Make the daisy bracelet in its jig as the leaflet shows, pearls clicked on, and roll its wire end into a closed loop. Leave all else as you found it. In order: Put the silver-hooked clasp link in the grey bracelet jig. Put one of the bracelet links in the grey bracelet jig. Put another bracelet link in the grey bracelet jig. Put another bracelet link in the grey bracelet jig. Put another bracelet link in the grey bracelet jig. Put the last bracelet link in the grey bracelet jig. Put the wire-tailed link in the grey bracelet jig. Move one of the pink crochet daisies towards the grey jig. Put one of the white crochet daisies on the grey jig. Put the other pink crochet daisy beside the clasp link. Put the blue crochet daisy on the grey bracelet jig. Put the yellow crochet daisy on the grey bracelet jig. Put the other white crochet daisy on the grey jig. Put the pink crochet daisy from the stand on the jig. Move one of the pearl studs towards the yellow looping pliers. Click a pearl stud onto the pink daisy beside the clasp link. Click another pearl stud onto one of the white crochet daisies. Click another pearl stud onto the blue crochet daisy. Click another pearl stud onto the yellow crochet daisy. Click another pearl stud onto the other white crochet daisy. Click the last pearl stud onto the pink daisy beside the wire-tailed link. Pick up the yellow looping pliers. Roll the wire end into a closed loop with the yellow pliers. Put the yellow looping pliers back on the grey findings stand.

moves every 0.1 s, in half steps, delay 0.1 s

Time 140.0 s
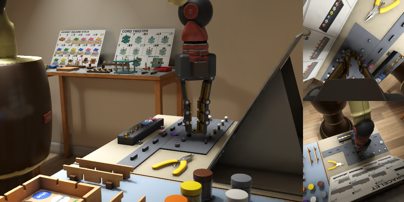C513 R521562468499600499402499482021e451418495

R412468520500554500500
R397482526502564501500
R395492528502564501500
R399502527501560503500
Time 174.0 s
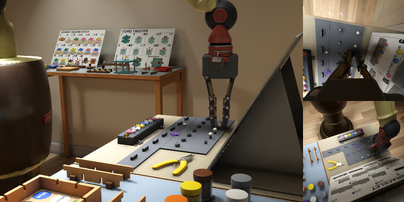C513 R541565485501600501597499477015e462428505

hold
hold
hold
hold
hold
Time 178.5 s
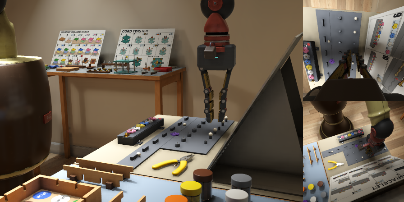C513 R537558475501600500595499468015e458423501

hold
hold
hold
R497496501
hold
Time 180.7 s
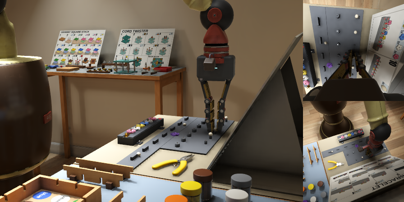C513 R537565475501600500595499468009e459427500

R497480501
R497466503
R485462508
R467468517
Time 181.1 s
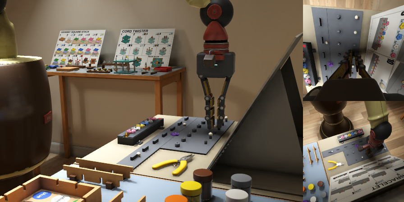C513 R537563475501600500595499468008e458425501

R444472531500498500500
R426474542
R412480548499496502500
R410488547501496503500
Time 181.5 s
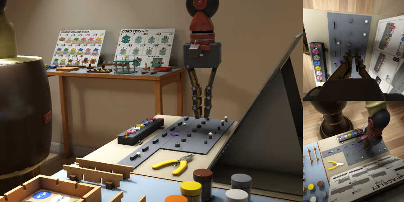C513 R527556481502600499595498468008e452415504

R410496547
R410498545501498503500
R415502544499496502500
R424506541
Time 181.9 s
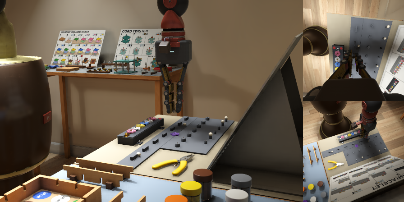C513 R509555491501600499595499470008e442405509

R445506529502498501500
R465504516
R484504505
R494506500
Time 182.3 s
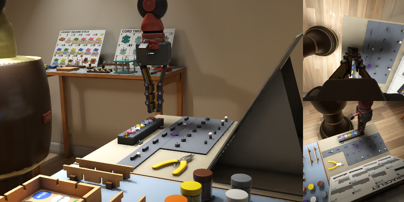C513 R497557498501600500596499472008e437402512

hold
R498500499
R498498499
hold
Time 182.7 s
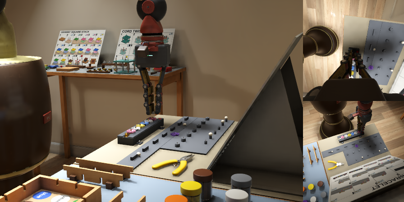C513 R497558498501600500596499472008e438402512

hold
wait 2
R499498497
hold
hold
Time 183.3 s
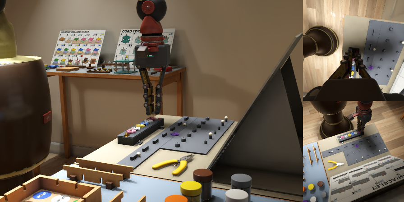C513 R497558498501600500596499472008e438402512

hold
R497496497
R494498494
R492498491
R494500492
hold
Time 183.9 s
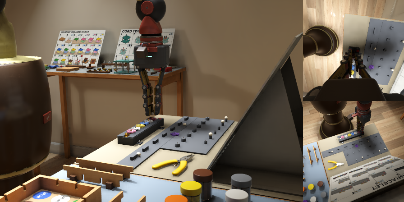C513 R496559497501600500596499472008e438402512

R499500497
R498500499
R498504499
R498504499
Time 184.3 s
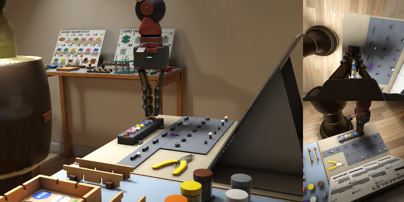C513 R496559496501600500596499472008e438403511

R498504499
R498502499
hold
R498500499
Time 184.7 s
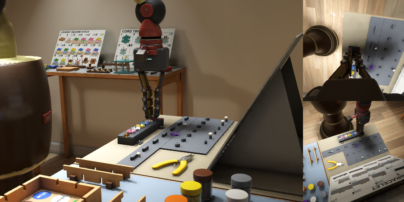C513 R496560496501600500596499472008e439404511

R496502499
hold
R498504499
hold
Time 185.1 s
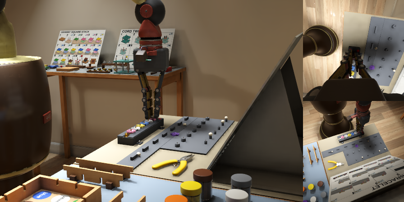C513 R496561496501600500596499472008e439404511

R498498499
hold
hold
hold
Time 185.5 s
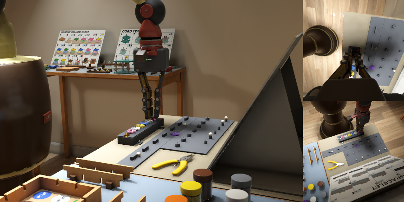C513 R496561496501600500596499472008e439404511

hold
hold
R498498499500500500515
R499498497500500500507
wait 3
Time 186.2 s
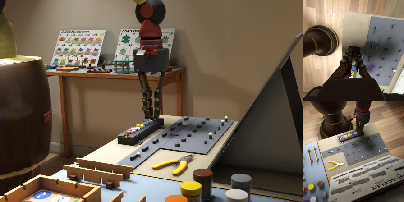C513 R496561496501600500596499472011e439404511

hold
hold
R496488501
R496476499
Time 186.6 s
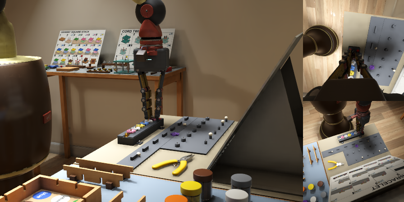C513 R496561496501600500596499472015e439404511

R507472492
R521480481500502500500
R545488464500504500500
R567494448500506500500
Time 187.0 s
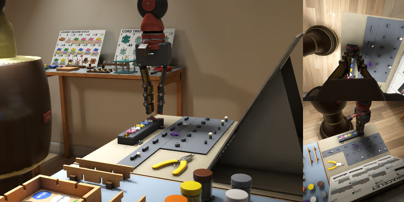C513 R498557494501600500596499471015e438402511

R579494437500506500500
R579494435500506500500
R579494435498506499500
R577494436499506497500
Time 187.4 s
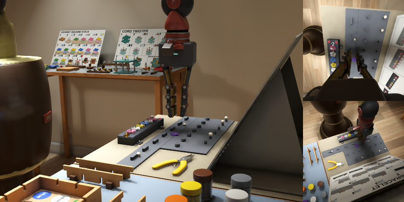C513 R515556481500600500594500467015e445409504

R574500439499506497500
R568506444499506497500
R551510457
R533506475499502497500
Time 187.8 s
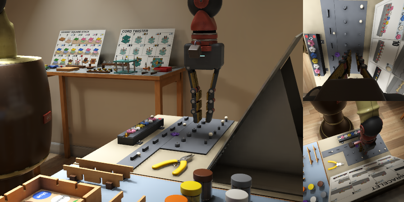C513 R529557468500600500593500463015e453418497

R516504488499502497500
R503506497
R498508499
R496506501
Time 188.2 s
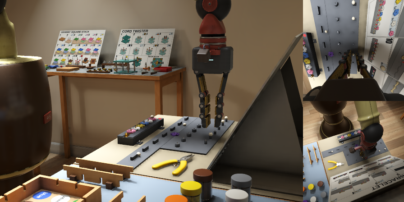C513 R533559465501600500593499462015e456423495

hold
R497498501
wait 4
R497496503
hold
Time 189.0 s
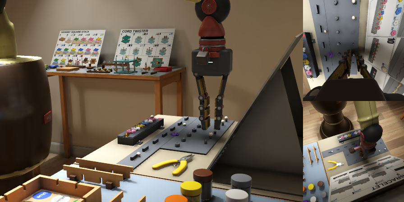C513 R533560465501600500593499462015e456424495

hold
hold
R499506502
R499514504
R497518503
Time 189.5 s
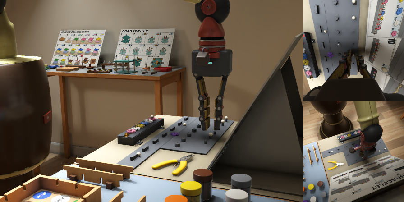C513 R533561465501600500593499462015e456424495

R499514502
R497510501
R497504501
R497500501
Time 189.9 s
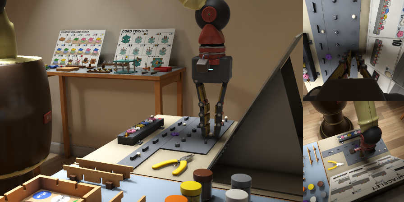C513 R533565466501600500593499462015e457426495

R497498501500500500485
hold
hold
hold
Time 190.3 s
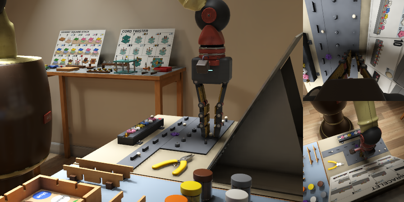C513 R532565466501600500593499462015e457427495

hold
hold
hold
hold
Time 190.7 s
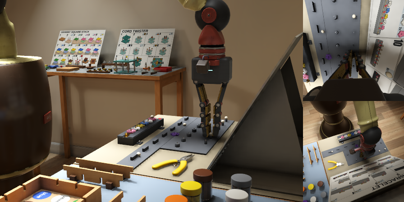C513 R532565466501600500593499462009e457426495

R497494501
R497480501
R495466503
R485460508
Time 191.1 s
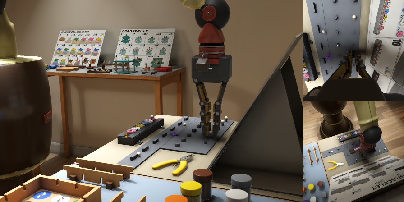C513 R532563466501600500593499462008e457426495

R469464518
R445470535500498500500
R424476547499496502500
R415484555499496502500
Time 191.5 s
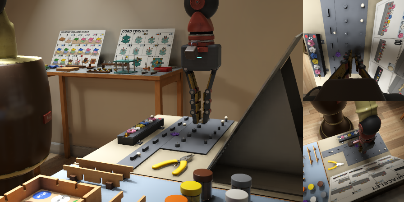C513 R525557470502600500593498463008e452417498

R415492557
R415498557502496501500
R415500555
R419502552501496503500
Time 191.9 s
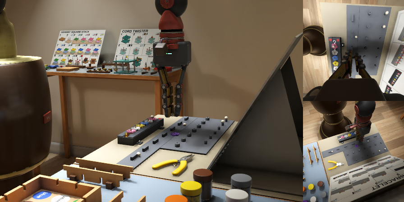C513 R507556482502600499594498466008e443407504

R427506546
R445506533
R466502521
R484502510500498500500
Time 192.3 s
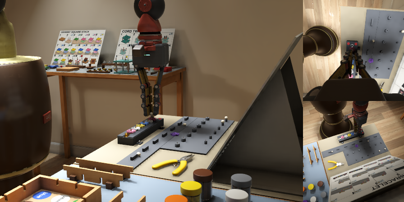C513 R494557491501600499594499467008e437402509

R494504505
R497504501
R498502499
hold
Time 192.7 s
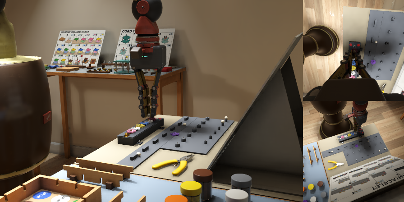C513 R493559492501600499595499467008e436402509

hold
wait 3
R499498497
hold
hold
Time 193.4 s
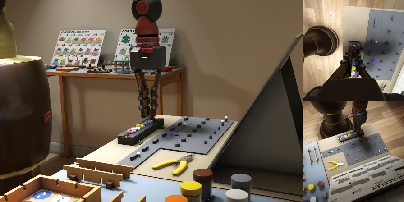C513 R493559492501600499595499467008e437402509

hold
R499496497
R497496495
R496498492
hold
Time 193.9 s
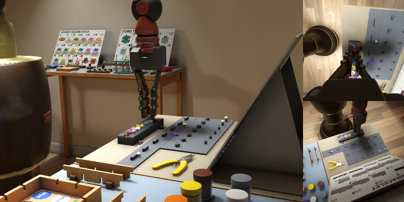C513 R493559491501600499595499467008e437402509

R497500497
hold
R499500497
R498502499
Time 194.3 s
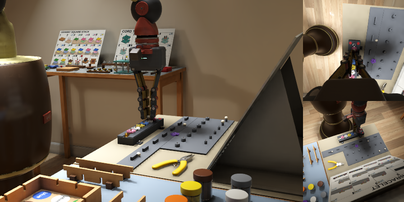C513 R493559490501600499595499467008e437402508

R498504499
R498504499
R498502499
R497500501
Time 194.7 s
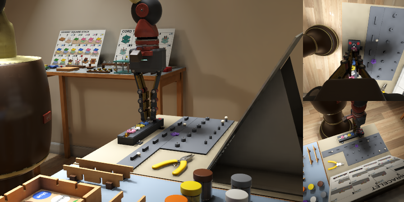C513 R493561490501600499595499467008e437403508

R497502501
hold
R498504499
R498504499
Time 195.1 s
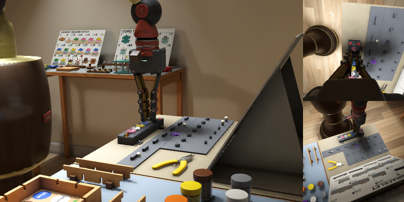C513 R493561491501600499595499467008e438403508

R498498499
hold
hold
hold
